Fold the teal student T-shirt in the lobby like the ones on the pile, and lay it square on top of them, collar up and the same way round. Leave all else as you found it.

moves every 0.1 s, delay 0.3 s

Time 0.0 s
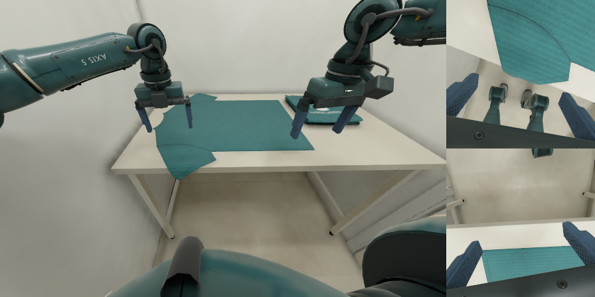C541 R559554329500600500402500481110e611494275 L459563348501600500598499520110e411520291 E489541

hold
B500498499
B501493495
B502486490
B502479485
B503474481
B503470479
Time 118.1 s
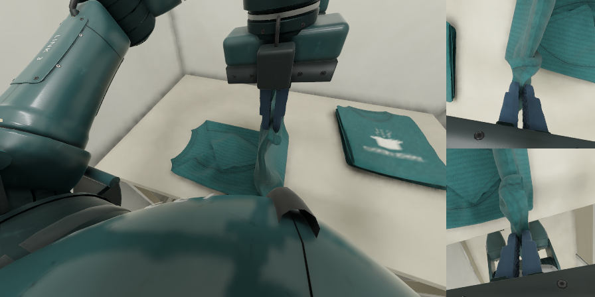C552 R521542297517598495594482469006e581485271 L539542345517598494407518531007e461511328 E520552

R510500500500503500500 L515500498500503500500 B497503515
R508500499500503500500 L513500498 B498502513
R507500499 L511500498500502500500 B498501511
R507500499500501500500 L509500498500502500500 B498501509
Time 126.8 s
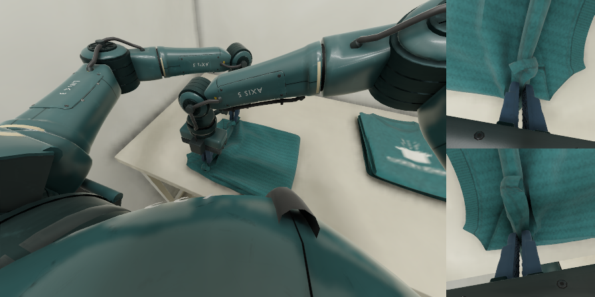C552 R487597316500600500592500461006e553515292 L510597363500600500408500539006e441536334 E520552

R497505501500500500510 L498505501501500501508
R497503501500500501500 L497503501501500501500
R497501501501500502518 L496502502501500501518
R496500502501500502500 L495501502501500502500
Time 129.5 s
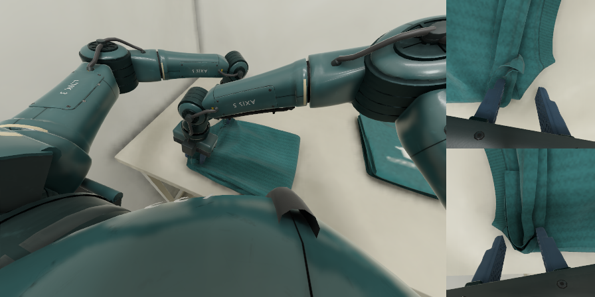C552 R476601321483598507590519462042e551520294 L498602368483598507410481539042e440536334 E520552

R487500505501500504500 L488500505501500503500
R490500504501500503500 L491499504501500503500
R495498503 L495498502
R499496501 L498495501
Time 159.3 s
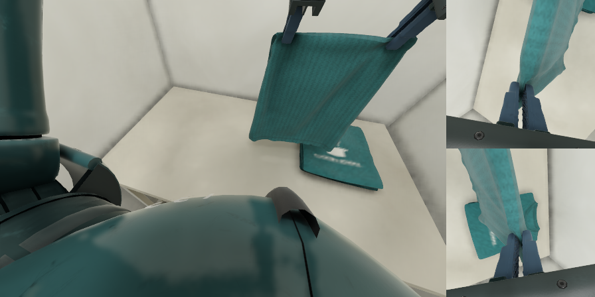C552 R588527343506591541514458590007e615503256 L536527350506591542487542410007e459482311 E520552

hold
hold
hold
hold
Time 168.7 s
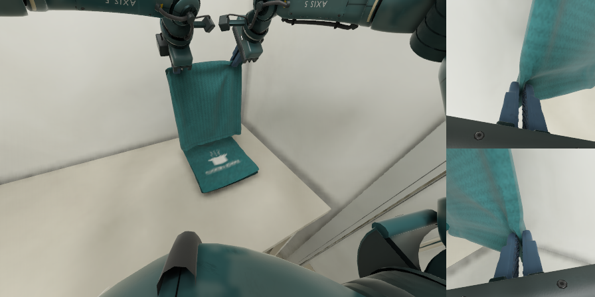C542 R508532405468568566470426561007e574500311 L462532383467567566530574439006e436493285 E488542

R492502520507500504500 L492502519508500503500
R492502521508500504500 L492502520508500504500e501514509
R492502521508499503500 L493502520507500504500e500519511
R491503521507500503500 L492503521507500503500e500520511
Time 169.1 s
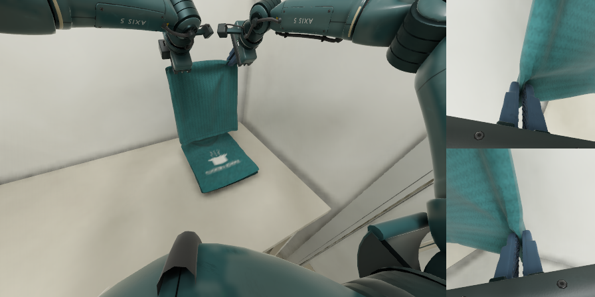C542 R505533414464558573474419552007e570504314 L458533391464558573526581448006e438497288 E488542

R491504521507500504500 L492504521507500503500e501520510
R490504521507500504500 L491504520507500503500e502520510
R491505521507500503500 L491505520507500503500e504519509
R490505521507500503500 L491505520507500503500e505520508
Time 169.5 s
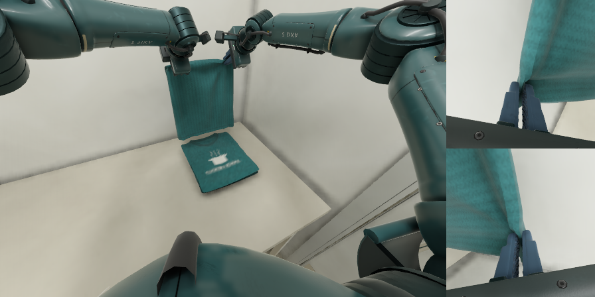C542 R502534422461550578478413544007e566508317 L455534399461550578522587456006e438503291 E488542

R491505520507500503500 L492505519507500503500e506521508
R491506519506500503500 L493506518506500503500e508521507
R492506517505500503500 L493506517505500503500e511521506
R494505513504500502500 L495505513504500502500e509517503
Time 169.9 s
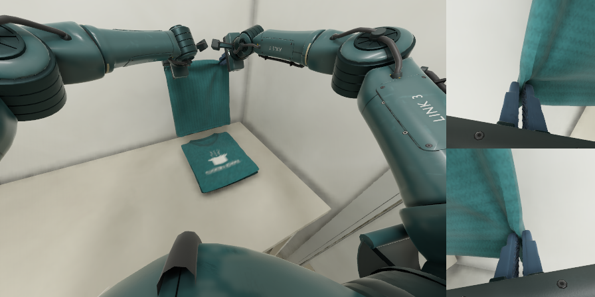C542 R498536431459540582482408536007e558516321 L451536408459540582518592464006e440512296 E488542

R497503509503501501500 L496503508503500502500e505512502
R499501504502501501500
L500500501501500500500
hold
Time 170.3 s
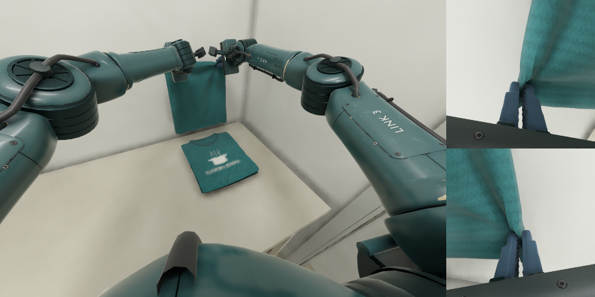C542 R494539438457533584485406529007e548526323 L448539415457533584515594471006e444521298 E488542

hold
hold
hold
R500499500
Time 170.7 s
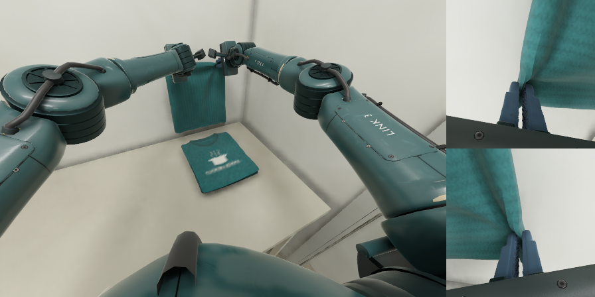C542 R494540439458531585486405528007e547527323 L448540416457531585514595472006e445523299 E488542

R499499500
R499499500
hold
hold
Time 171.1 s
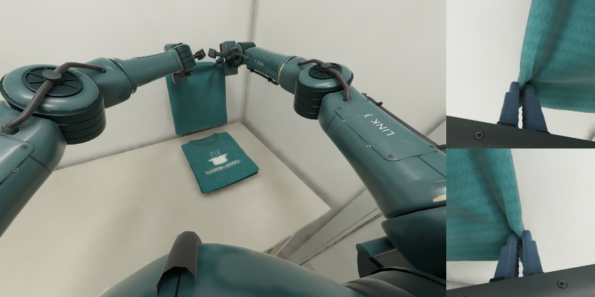C542 R494540439458531585486405528007e546527323 L448540416457531585514595472006e445523299 E488542

hold
hold
hold
hold
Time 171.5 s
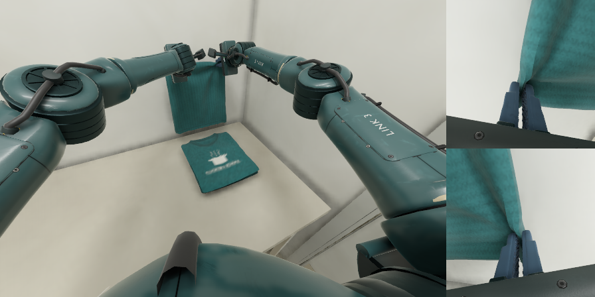C542 R494539439458531585486405528007e546527323 L447540416457531585514595472006e445523299 E488542

hold
hold
hold
hold
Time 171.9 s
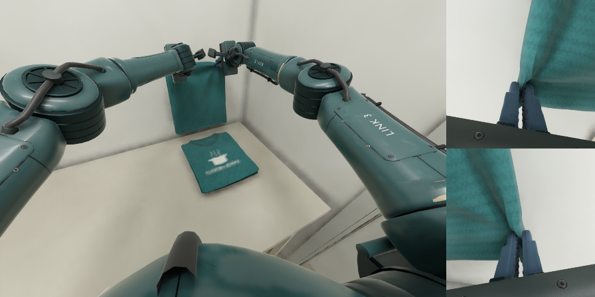C542 R494540439458531585486405528007e546527323 L447540416457531585514595472006e445523299 E488542

hold
hold
hold
hold
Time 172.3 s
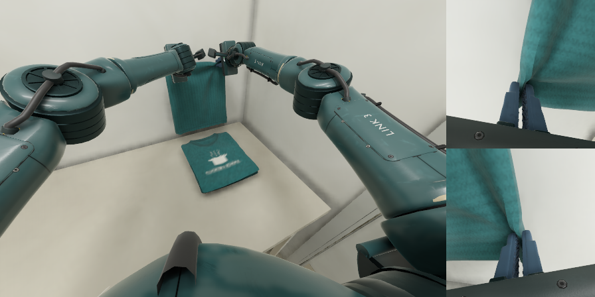C542 R494540439458531585486405528007e546527323 L447540416457531585514595472006e445523299 E488542

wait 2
R500502500 L500502500
R500504500 L500504500
R501508500 L499508500
R501511500501499500500 L499511500
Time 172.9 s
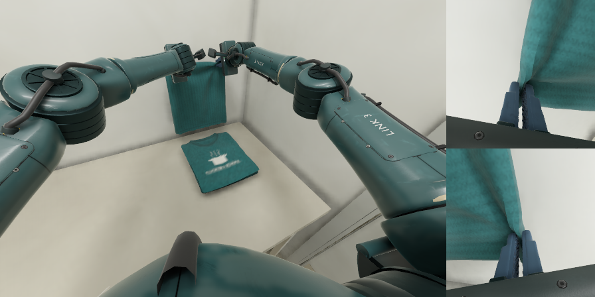C542 R494540439458531585486405528007e546527323 L448540416457531585514595472006e445523299 E488542

R500513500 L500513500500501500500
R501514500 L501514500
R500514499 L500514499
R500514498 L501514499e495512502
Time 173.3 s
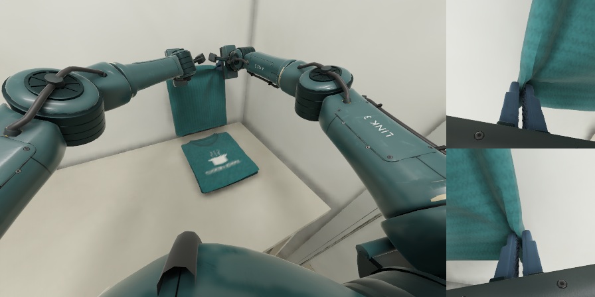C542 R494544439457531585486405527007e548529323 L447544416458531585514595472006e443524299 E488542

R501513498500501500500 L502513497e492514503
R502512496499501500500 L502513496499500500500e491514502
R503510493498500499500 L503511493499500499500e489509501
R505511491498500499500 L504511491498500499500e489505500
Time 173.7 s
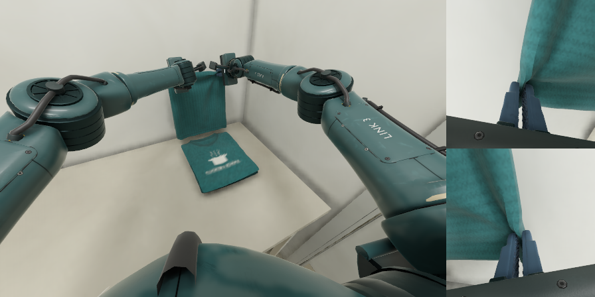C542 R494550438457531585486405527007e550530324 L448550415458531585514595472006e441528300 E488542

R505511490497500499500 L504510490497500499500e489506500
R506510490497500498500 L504509490497500498500
R505509489497500498500 L505508490497500498500
R505508488496500498500e511491498 L505508489497500499500
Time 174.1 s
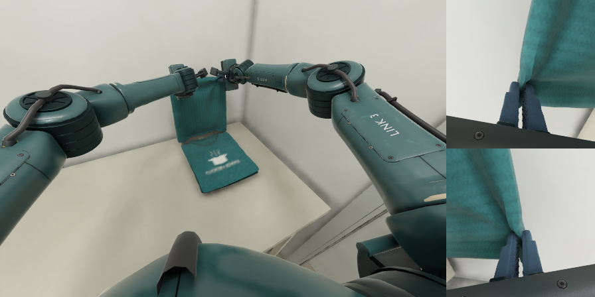C542 R496555435458534584485406531007e554525323 L449555412458535584515594469006e436532300 E488542

R506508488496500498500 L506507488496500498500
R506507488496500498500 L506507488495500498500
R506506488496500498500e513495498 L505506488496500498500
R506505488495500498500e515498498 L505506488496500498500
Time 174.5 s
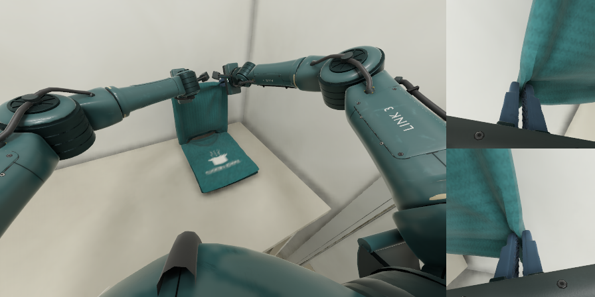C542 R498559430459540582482408536007e559520322 L452559407460540582518592464006e432532299 E488542

R506506488495500498500e514498498 L506505488496500498500
R505504489496499498500e512498498 L505504490496500498500
R503503491e509500499 L503503492497499499500
R502502494498500499500e507502499 L503502495498499499500
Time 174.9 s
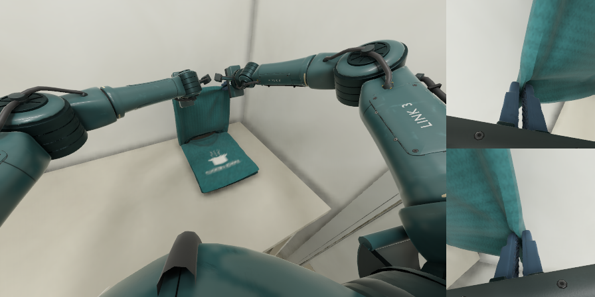C542 R501562425460547579479412542007e564519321 L454561402461546580521589458006e430531299 E488542

hold
L501500499
hold
hold
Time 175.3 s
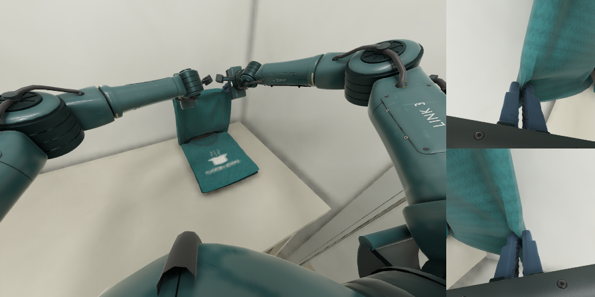C542 R502562423461550577478413544007e567519321 L455562400461550578522587456006e429531299 E488542

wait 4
R501500497499500500500 L501501497499501500500
R503501494498500499500 L503502494498501499500
R506502490497500498500 L505503490496500498500
R507504486495500497500e512497497 L507504487495500498500
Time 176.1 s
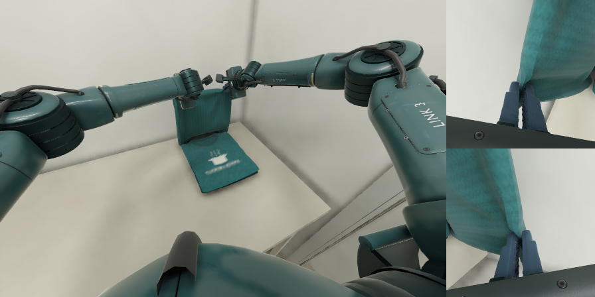C542 R502562423461550577478413545007e567519321 L455562399461550578522587455006e429531299 E488542

R508505483495500497500e515500497 L507506484495500498500
R508507483495500497500e515500496 L507507483494500497500
R508507483494500497500 L508507483494500497500
R508507483494500497500 L509506483494499497500e498503500
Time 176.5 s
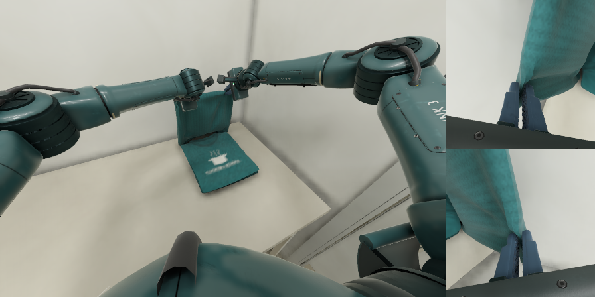C542 R505564417463556574474417550007e572518319 L458564394463556574525583450006e427530298 E488542

R508507482494500497500 L508508482494499497500e498508501
R508508482494500497500 L507509483494500498500e496508500
R508509483494500497500 L507509483495500498500e495508499
R508510484494500498500 L508509484495500497500e497509500
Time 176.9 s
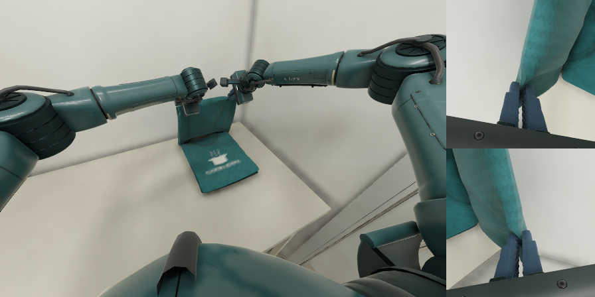C542 R508567410465563570472422556007e576517318 L462567387466563569528577443006e425531298 E488542

R508510484494500498500 L508510484494500497500e498510500
R507509484495500497500 L507510484494500498500e497510499
R506510484495500497500 L507511485495500498500e498512500
R506509486495500498500 L506510487495500498500e499510500
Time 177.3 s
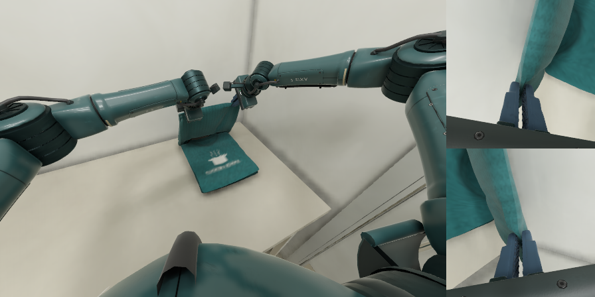C542 R512571403468570564469428563007e581515316 L465571380468570564531572437006e424535298 E488542

R505507490496500498500 L505507490496500498500e500508500
R504506493 L503505493
R502502497499500499500 L502502496499500499500
hold
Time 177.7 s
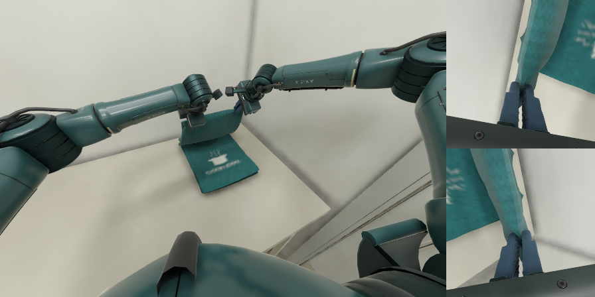C542 R514575397471575559466434567007e584514315 L468575374471575559533566432006e423539298 E488542

L500500500
hold
hold
hold
hold
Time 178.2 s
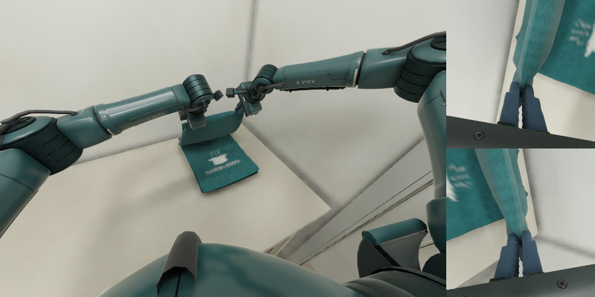C542 R515576396472576558466435568007e584514314 L468576372472577558534564431006e423540298 E488542

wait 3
R500500499e496491499
Re491484498
R499500499e488481497
R500501500499500500500e487482497
R500500500e486483497
Re490488497
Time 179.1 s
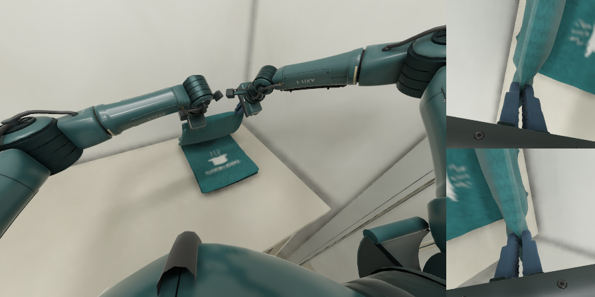C542 R515576396472576558466435568007e581509314 L468576372472577558534564431006e423541298 E488542

hold
hold
hold
hold
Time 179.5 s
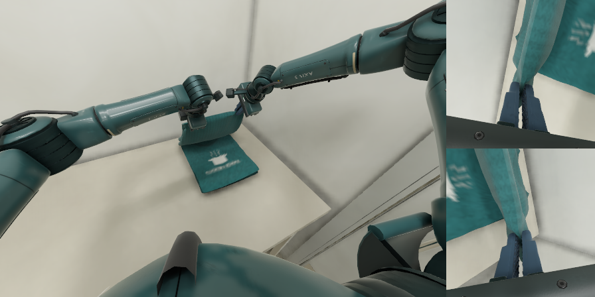C542 R515576396471577558466436568006e577504313 L468576372472577558534564431006e423541298 E488542

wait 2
R502502497499500500500 L502502497499500500500
R503505494498500499500e506504500 L503505494498500499500e501507500
R505508490497500498500e510507500 L505508490497499498500e501513500
R506511487496500498500e513510500 L506511487496499498500e502515500
R507513485495500498500e514511500 L508513485495500498500e502517499
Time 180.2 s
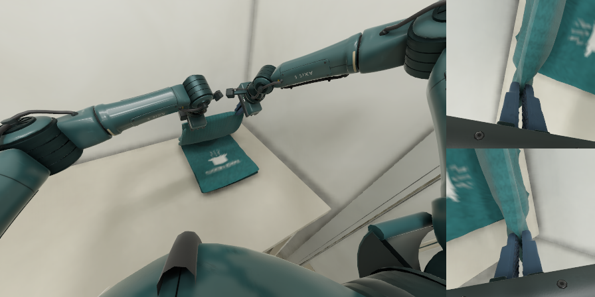C542 R516577395472577557465437569006e578505313 L469577372472577557534564431006e423542298 E488542

R507514484494500498500e513512500 L508514484494500497500e503518499
R507515484494499497500e512513500 L508515484494500497500e503518498
R508516485494499497500e512514500 L508516484495500498500e503518498
R508516485494500497500e511514501 L508516485495500498500e504519498
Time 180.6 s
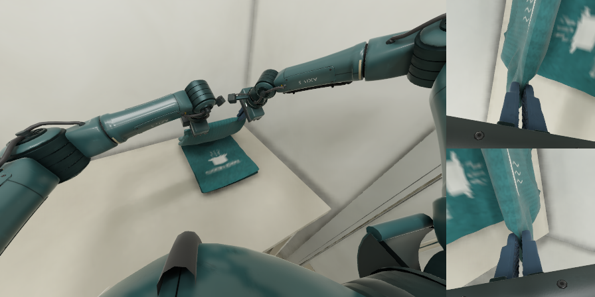C542 R518582389474582552464442573006e584509313 L472582366474582552536558427006e424549297 E488542

R507516485495500497500e510514501 L507516485494500497500e504518497
R507516486495500498500e510515500 L507516486494500497500e503517496
R507517486495500498500e509515500 L507517486495500498500e504517496
R507517486495500497500e507515500 L507518486495500498500e505517496
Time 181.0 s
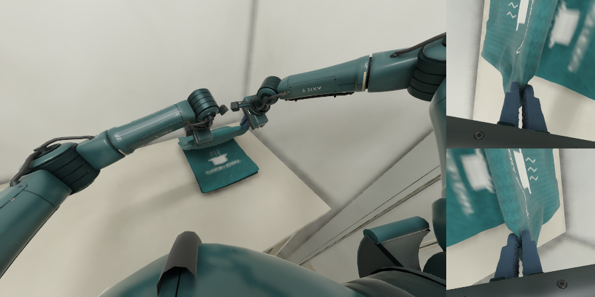C542 R521589383478587544461450577006e589516313 L475589359477587545539550423006e425557296 E488542

R506517487495500497500 L507518487495500497500e503517495
R506518488495500498500 L506517488496500497500e503517495
R506518487495500498500 L506517488496500498500e504516495
R506517488495500498500 L506518488495500498500e504515495
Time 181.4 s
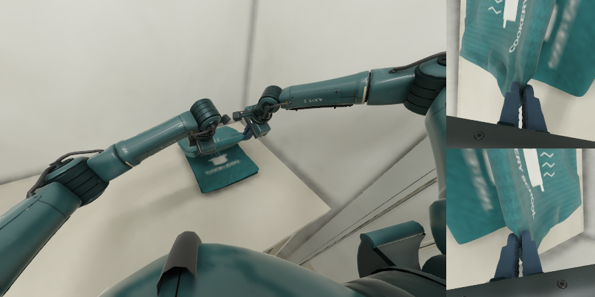C542 R524596376481591538459457581006e592521313 L478597353481591538540542419006e426565294 E488542

R505515490496500498500 L505516489496500498500e503512495
R504512492497500498500 L504512492497500498500e502509496
R502509494498500499500 L503508495498500499500e502507497
R501505497 L501504497
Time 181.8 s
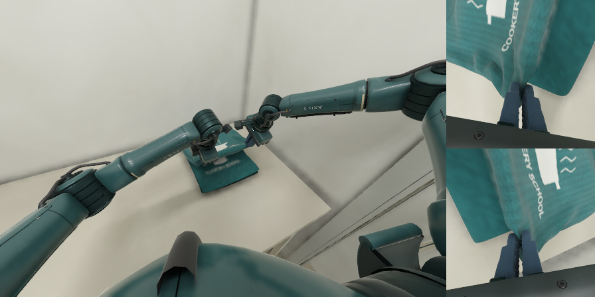C542 R527604371484593532458464583006e592523313 L481604348484593532542535416006e428571292 E488542

R501501499499500500500 L500501499
L500500500499500500490
hold
hold
